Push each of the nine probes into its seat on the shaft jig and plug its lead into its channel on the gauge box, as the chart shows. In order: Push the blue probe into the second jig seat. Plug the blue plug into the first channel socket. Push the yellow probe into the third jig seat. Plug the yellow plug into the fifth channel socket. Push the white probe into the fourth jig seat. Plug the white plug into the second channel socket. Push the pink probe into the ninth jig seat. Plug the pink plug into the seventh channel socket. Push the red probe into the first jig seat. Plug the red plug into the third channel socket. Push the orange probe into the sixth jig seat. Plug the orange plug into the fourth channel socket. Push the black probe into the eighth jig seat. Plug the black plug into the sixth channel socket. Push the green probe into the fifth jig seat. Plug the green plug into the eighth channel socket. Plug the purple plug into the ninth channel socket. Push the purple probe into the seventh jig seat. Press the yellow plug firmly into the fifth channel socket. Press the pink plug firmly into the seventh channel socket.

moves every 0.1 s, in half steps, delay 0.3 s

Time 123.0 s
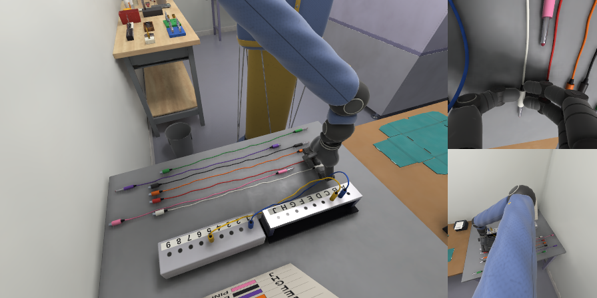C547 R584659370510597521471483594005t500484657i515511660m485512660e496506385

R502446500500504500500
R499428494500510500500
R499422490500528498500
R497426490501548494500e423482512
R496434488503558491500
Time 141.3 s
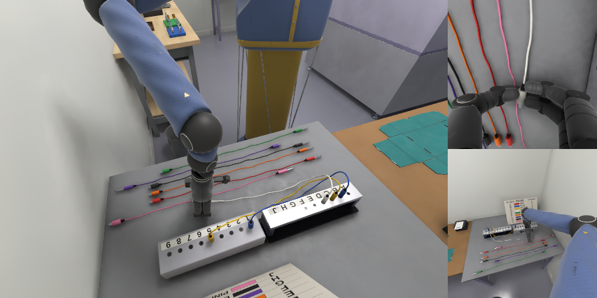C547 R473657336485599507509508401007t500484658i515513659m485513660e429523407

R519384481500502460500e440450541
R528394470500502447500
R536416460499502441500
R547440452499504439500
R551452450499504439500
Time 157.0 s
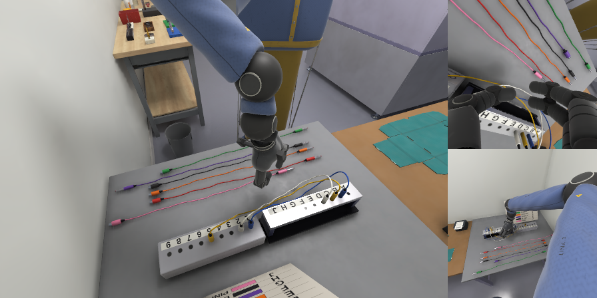C547 R534631348525595521549469581021t500477659i515521660m485521660e447489399

R525522535490444500500e542510482
R527524534492442499500e536520482
R527526534491442497500e536520484
R525534535494450499500e538516484
R525540535496464499500e536526484
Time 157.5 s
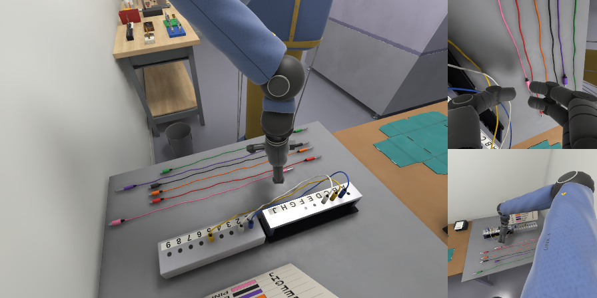C547 R540637356515596521500478598021t500477659i515521660m485521660e456490395

R523546531498480500500e513552490
R516542524498492500500e497560494
R510528515e493542497
R505510505
hold
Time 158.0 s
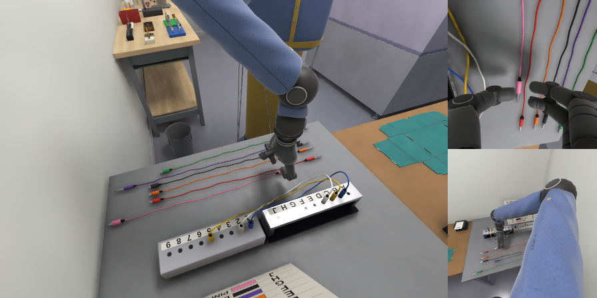C547 R546648364509597522468482593021t500477659i515521660m485521660e463496392

hold
hold
R504504499500502500500
R508512499500504500500
R510518499500504500500
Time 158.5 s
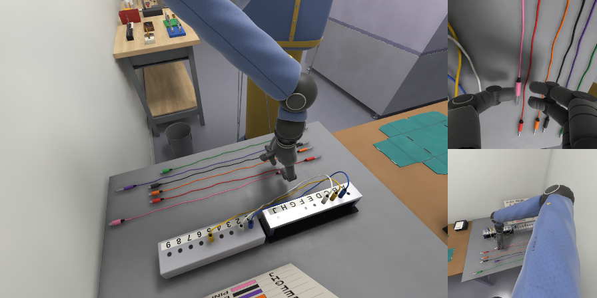C547 R547650365509597521467483593021t500477659i515521660m485521660e463501391

R508518499500504500500
R504518501
R502520502
R502518502
R502514502
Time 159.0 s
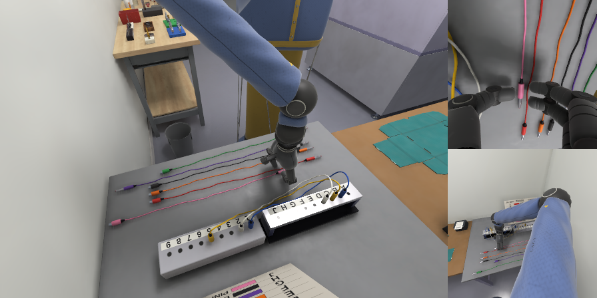C547 R548654365510597521470482594021t500477659i515521660m485521660e464505391

R502512502
R502512502
hold
hold
Rt500499502
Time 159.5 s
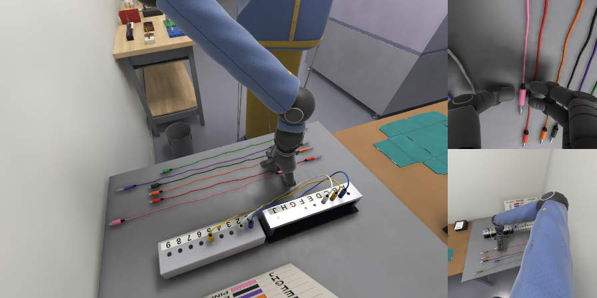C547 R548659365510597521470483594021t500478658i515521660m485521660e464508391

hold
Rt500502502i500496500m500496500
Rt500503502m500495500
Ri500496501m500495500
Rt500502501i500496500m500495500
Rt500502501i500495500m500495500
Rt500502501i500495500m500495500
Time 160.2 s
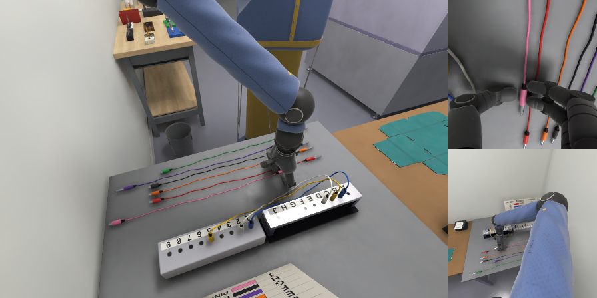C547 R548659365510597521470483594014t500481657i515518660m485518660e464509391

Rt500503501i500495500m500495500
Rt500498501i500495500m500500499
Rt500499500i500499499m500499499
Rt500501499i500499498m500497498
Ri500500499
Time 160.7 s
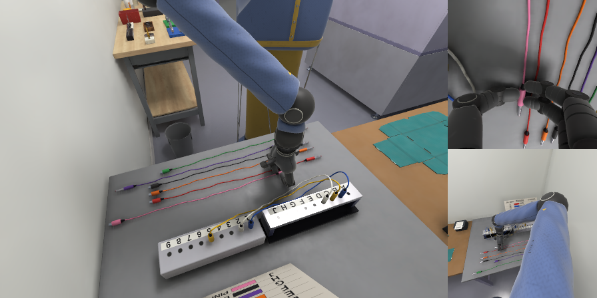C547 R548659365510597521470483594006t500484658i515512660m485512661e464509391

Rt500502500
Ri500498500
Rt500502500m500497499
Ri500498499
hold
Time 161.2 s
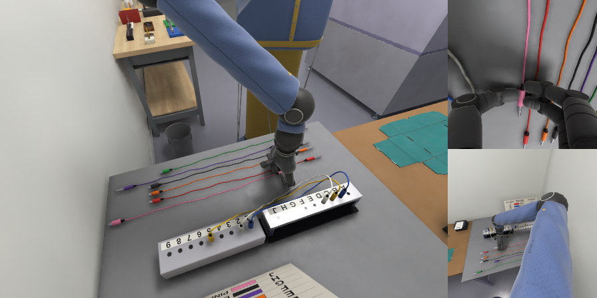C547 R548659365510597521470483594006t500484657i515512659m485512660e464509390

R502496502
R502490502
R502478502
R502466500500502500500t500504499m500497499
R501448494500506500500
R498434486500512500500t500503499i500499500e483462509
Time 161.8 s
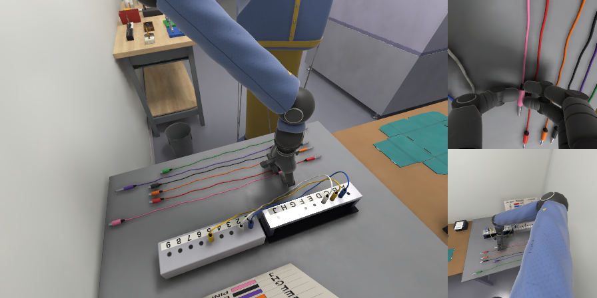C547 R548659365510597521470483594005t500484658i515511659m485512660e464509391

R495434479501528496500t500502499e462476516
R495448479501546494500e439502523
R492458477503558491500t500503498e425514527
R494470477505560491500e429526527
R494470475506558489500
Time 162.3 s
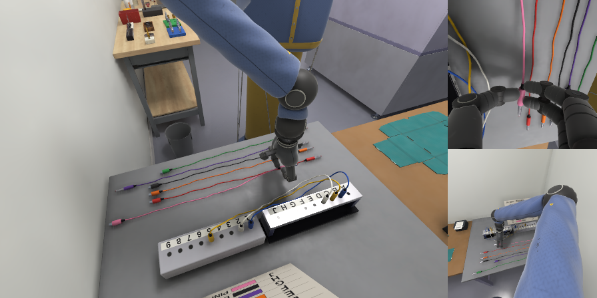C547 R548646362513597520480483597005t500484658i515511660m485512661e459501393

R496476476508558489500i500498499m500496498
R496474474510558488500
R494476475510556488500
R494478475512556486500
R494478477514556486500e447542534
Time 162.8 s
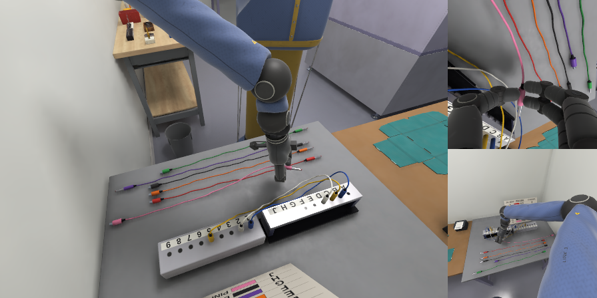C547 R546638355530595513530478593005t500484658i515511660m485512661e441507400

R494478475516556483500e450540532
R494478475518554483500
R494480475520552483500
R494478475522552483500
R494480475523552480500
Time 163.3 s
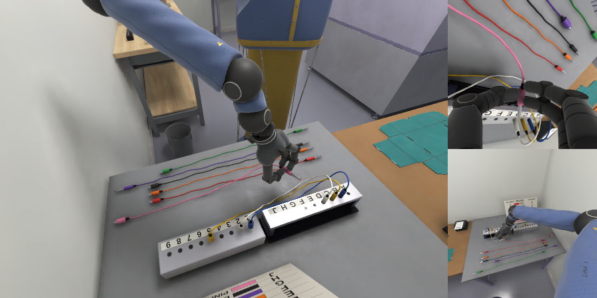C547 R544632348545589505567462563005t500484658i515511660m485512661e427516409

R494480475523550480500e465548536
R494482477525550478500e469546533
R496480474527548478500
R494482477529546477500
R496480474529546477500
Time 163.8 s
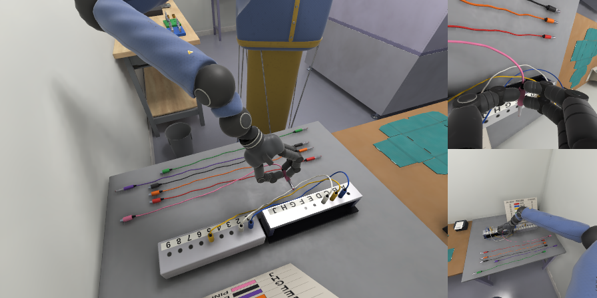C547 R542627340559580498579442518005t500484658i515511660m485512661e417527417

R494482475531546475500
R494482475533542475500
R496482474534540473500
R496482474534540473500e490548526
R494484475536540472500
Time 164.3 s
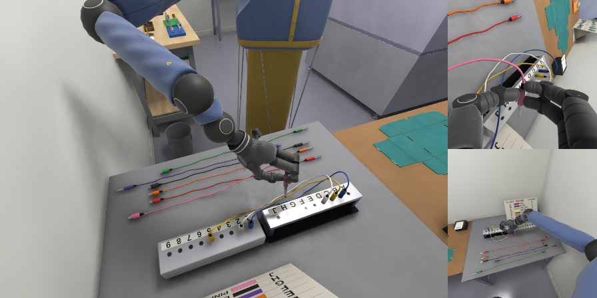C547 R540622333572569489563429468005t500484658i515511660m485512661e410539425

R494482475536536472500
R496482474538534470500
R496484472538534470500
R496486474540532470500
R496484474540530470500
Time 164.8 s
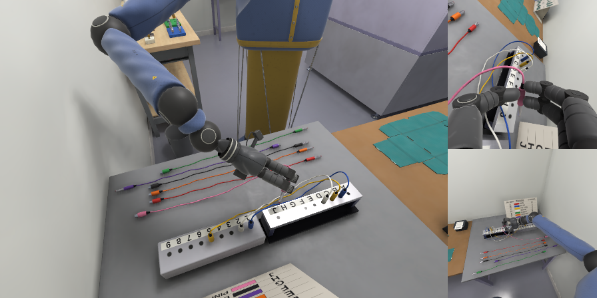C547 R538618326582555482528436429005t500484658i515511660m485512661e408552432

R496484474540528468500e511550519
R496486472542528467500t500504497i500499500e513550518
R495488468543526465500t500503499i500497499m500495498e520554513
R495494468540522468500
R496520474527514478500
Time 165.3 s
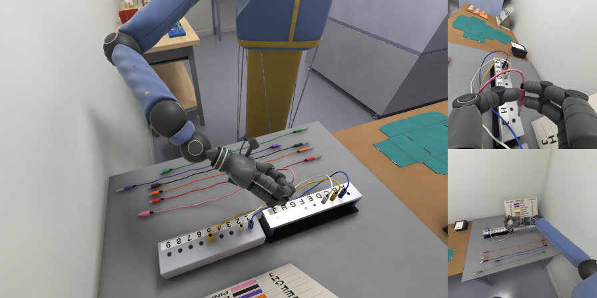C547 R537614318589539476490464407005t500484658i515511660m485512661e410565437

R500548486512508488500
R501554496
R500544502m500496498
R502520502500500500500
hold
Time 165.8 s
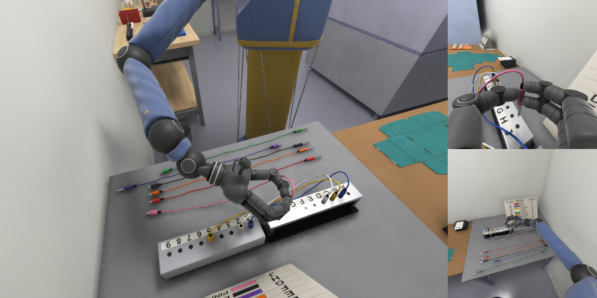C547 R535617311592526471471497404005t500484659i515511660m485511661e415577439

hold
hold
R502498502
hold
hold
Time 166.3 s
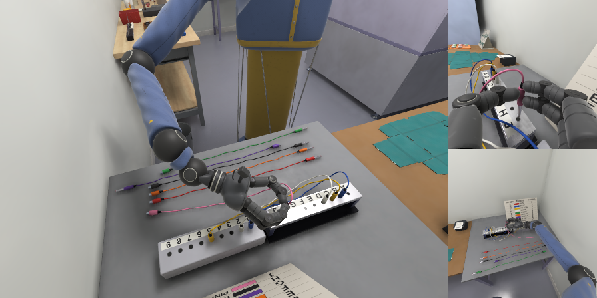C547 R535623311592526471470497405005t500484659i515510660m485511661e417579440

hold
R505502503498500502500
R507508503
R504510501
R502510502
R502508502
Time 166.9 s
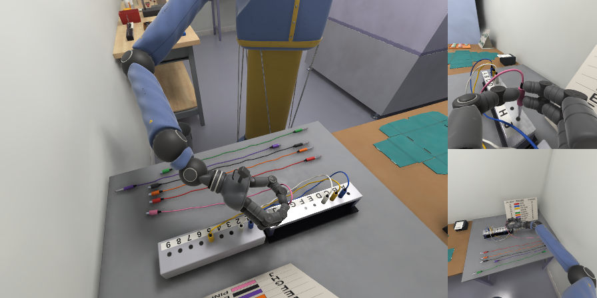C547 R535624311592526471470497405005t500484659i515510660m485511661e417579440

R502506502
R502504500
R500504502
R502502502
hold
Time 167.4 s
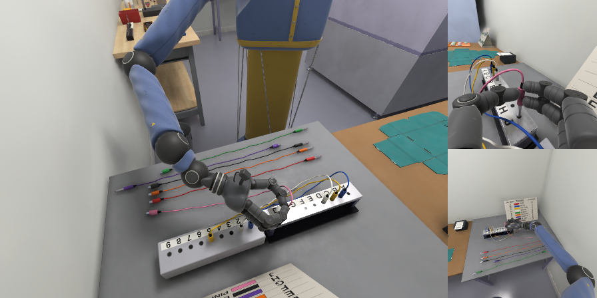C547 R535627311592526471470496405004t500484659i515510660m485512661e418581440

hold
hold
hold
R496498503
R492500503t500506497i500497498m500494497
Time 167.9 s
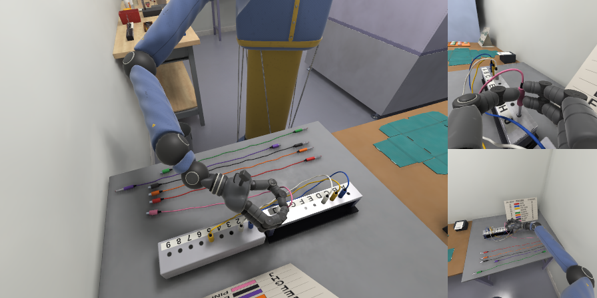C547 R535628311592526470470496405004t500484659i515510660m485511661e418581440

R491502505t500507496i500496498m500493496
R493502505
R492502503
R496502503i500496498
R498504502t500508495i500495498m500492496
R502504502t500509495i500494498m500491496e501494494
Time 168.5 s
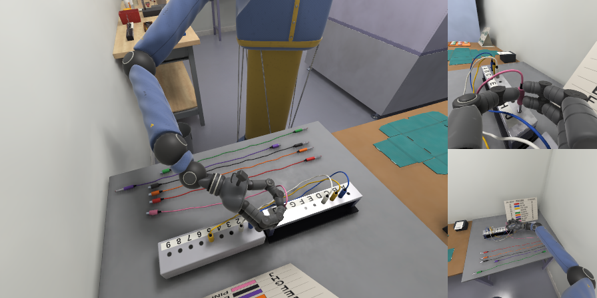C547 R533628312592526470470496405004t500484659i515509659m485511661e417581441

Rt500510494i500493497m500491495
Rt500511494
Rm500490495
hold
hold
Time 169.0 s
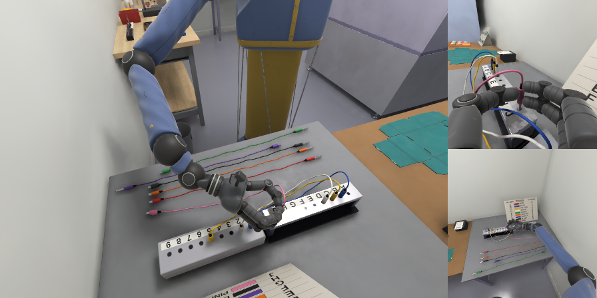C547 R533629312592526470470496405004t500484659i515509659m485511661e417580441

R502502502
hold
R502508502
R500514502
R502516502
R502514502
R500518502501500504500
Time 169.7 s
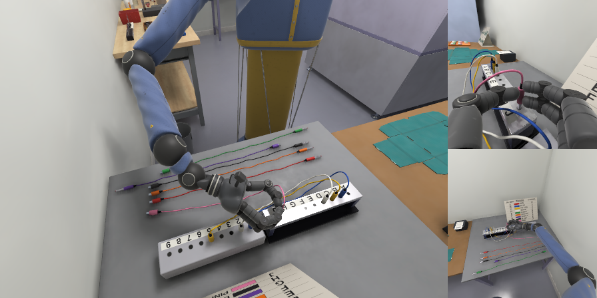C547 R533630312592526470470496405004t500484660i515509659m485511661e417580441

R500522502501500506500
R500526502503500508500
R500522502503500508500
R500520502
R500520502
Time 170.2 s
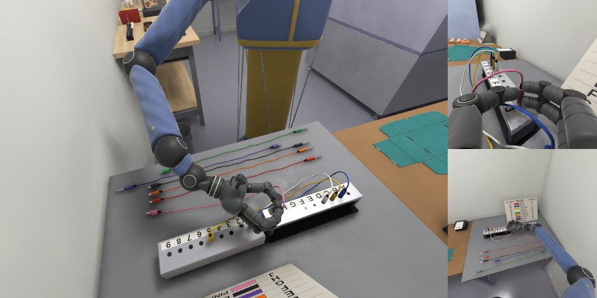C547 R533633312591528470470496405004t500483660i515509659m485511661e418581440

R500520502
hold
hold
R500512502t500510494i500495498m500493495
R502504502t500503497i500503500m500501497
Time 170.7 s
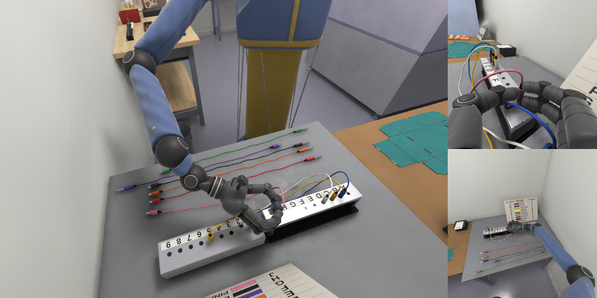C547 R533634312590531471471496405004t500483660i515509659m485510661e418580439

R502502502t500495499i500511501m500509499
Rt500492499i500514501m500512499
R497496507t500491500i500515502m500513500
R494488511t500495500i500507501m500510500
R484486513t500499500m500507500
R476486514i500499500
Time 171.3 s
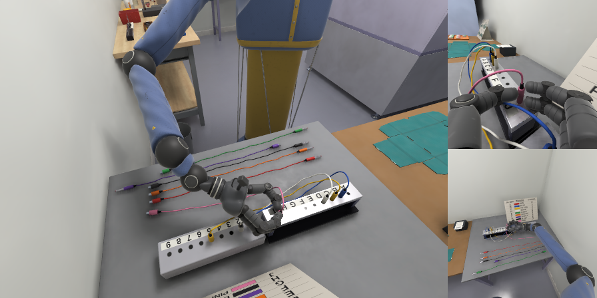C547 R533635311590532471470496405015t500480659i515517659m485517660e418580439

R466486513i500499500
R460482514m500500501
R458462516m500499500e468474515
R458442518m500498500
R455436523m500497500
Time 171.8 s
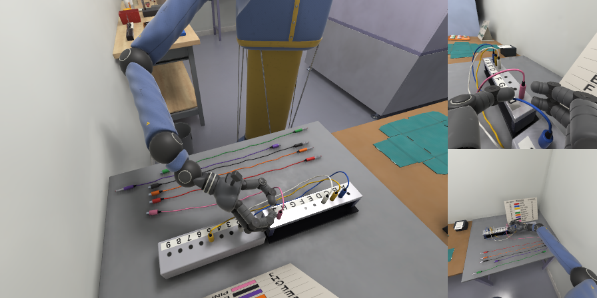C547 R528632314590532471470496405028t500475659i515523660m485527660e414579443

R454446531m500496500
R458462547
R465478564
R472488581e453490566
R472486583
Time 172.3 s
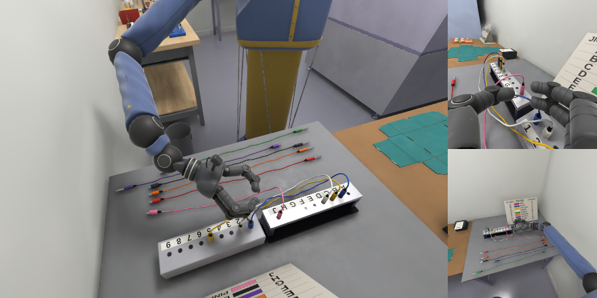C547 R515620319590531470470496405026t500475659i515523660m485524660e403572450

R461484566
R446486543501496504500
R429496515503492520500
R420510496508488537500
R419518486509486547500
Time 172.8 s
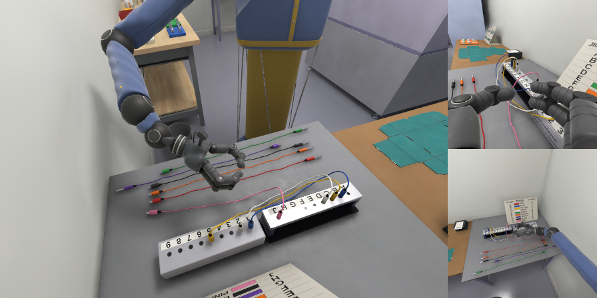C547 R506616337590532470470496405025t500475659i515523660m485523660e391569467

R423520485510486551500
R425522483510486555500
R420522482509484557500
R422524479509484559500
R422526479511484559500
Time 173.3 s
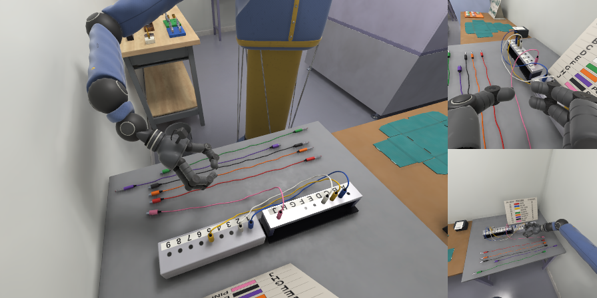C547 R486620338579558480480494402025t500475659i515523660m485523660e388552461

R424528479511486559500
R424528479511486559500
R426530479511486559500e565428405
R426532479509484559500e571406404
R424536479509484559500e583400405
